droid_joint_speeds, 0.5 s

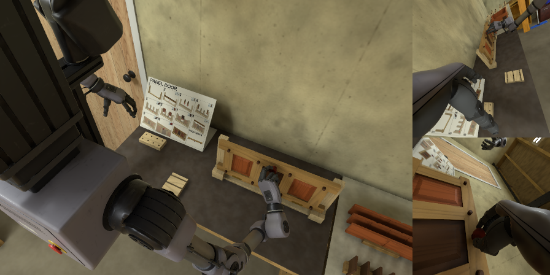R joints 7 23 52 -22 66 -15, 559 -398 232, 100 -1 -1, 1 81 58, 21, tips 15 29 124, 22 64 125, 5 64 125, -12 43 55, -28 40 50. L joints 22 41 107 -107 96 143, 440 260 373, 0 1 -100, -50 87 1, 96, tips 15 12 123, 26 -105 124, 5 -106 125, -16 -106 122, -40 -102 103. Torso joints 730. Base. Camera -133 -411 1141, 60 28 -74, 45 -89 2

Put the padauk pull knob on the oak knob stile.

[0.00, -0.36, 0.14, 1.08, -0.13, 0.82, 0.94, 0.000, 0.000, 0.000, 0.000, 0.000, 0.000, 0.000, 0.000, 0.000, 0.000, 0.000, 0.000, 0.000, 0.000, 0.000, 0.00, 0.00, 0.00, 0.00, 0.00, 0.00, 0.00, 0.000, 0.000, 0.000, 0.000, 0.000, 0.000, 0.000, 0.000, 0.000, 0.000, 0.000, 0.000, 0.000, 0.000, 0.000, 0.000, 0.000, 0.000, 0.000]
